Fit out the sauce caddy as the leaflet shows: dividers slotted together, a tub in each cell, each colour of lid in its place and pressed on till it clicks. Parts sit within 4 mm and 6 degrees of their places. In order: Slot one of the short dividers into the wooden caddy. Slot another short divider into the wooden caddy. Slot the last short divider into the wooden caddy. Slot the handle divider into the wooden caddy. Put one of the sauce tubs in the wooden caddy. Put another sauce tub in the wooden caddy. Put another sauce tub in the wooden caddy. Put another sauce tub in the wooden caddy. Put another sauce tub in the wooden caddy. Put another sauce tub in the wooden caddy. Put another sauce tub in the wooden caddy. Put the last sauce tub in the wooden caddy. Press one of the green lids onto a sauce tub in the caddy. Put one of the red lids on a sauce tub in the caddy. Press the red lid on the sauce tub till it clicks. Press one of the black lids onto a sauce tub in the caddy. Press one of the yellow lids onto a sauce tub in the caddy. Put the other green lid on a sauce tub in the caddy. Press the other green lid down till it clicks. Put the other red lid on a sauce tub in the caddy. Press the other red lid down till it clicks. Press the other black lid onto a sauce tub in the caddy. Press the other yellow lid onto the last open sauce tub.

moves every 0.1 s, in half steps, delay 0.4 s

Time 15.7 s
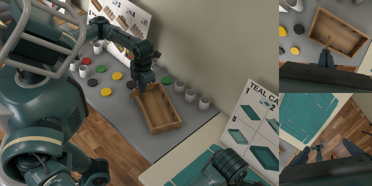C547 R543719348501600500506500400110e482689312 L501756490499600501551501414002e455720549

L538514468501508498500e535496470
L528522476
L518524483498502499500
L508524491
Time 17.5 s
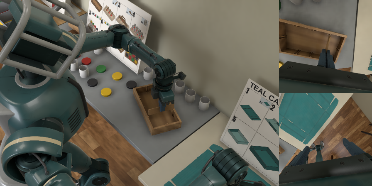C547 R543719348501600500506500400110e482689312 L519764474500600500532500405002e475719534

L500510500
L501510498
L501510498
L500510500
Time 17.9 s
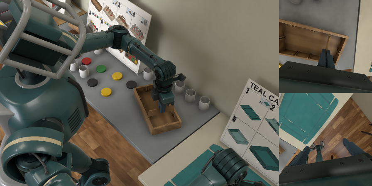C547 R543719348501600500506500400110e482689312 L519767474500600500532500405002e475720534

L497512501
L498512499
L500510500
L500510500
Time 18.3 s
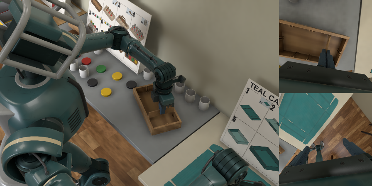C547 R543719348501600500506500400110e482689312 L519769474500600500532500405002e474721534

L500510500
L500512500
L500512500
L500510500
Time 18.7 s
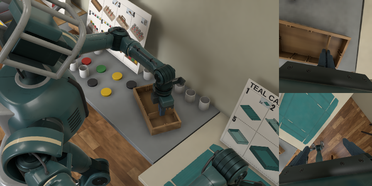C547 R543719348501600500506500400110e482689312 L519771474500600500532500405002e474722534

L500510500
L499510502
L500508500
L500506500
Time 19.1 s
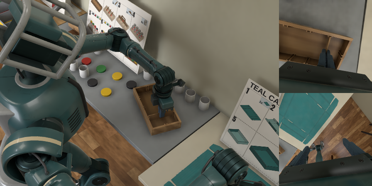C547 R543719348501600500506500400110e482689312 L519774474500600500532500405002e473723534

L500504500
hold
hold
hold
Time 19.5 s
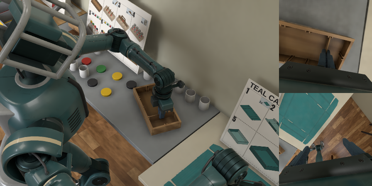C547 R543719348501600500506500400110e482689312 L519776474500600500532500405002e473724534

hold
L500502500
L500504500
hold
L499506502
hold
L500500500500500500500
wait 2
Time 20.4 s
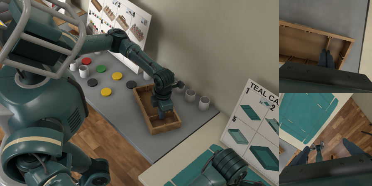C547 R543719348501600500506500400110e482689312 L519776474501600500532500405002e473724534

hold
hold
hold
L500500500499500502517
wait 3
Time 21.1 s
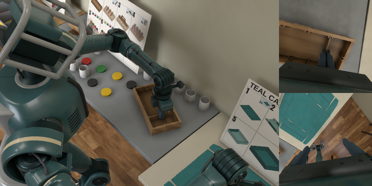C547 R543719348501600500506500400110e482689312 L519776474501600500532500405002e473724534

hold
L500492500
L500480500
L500468500
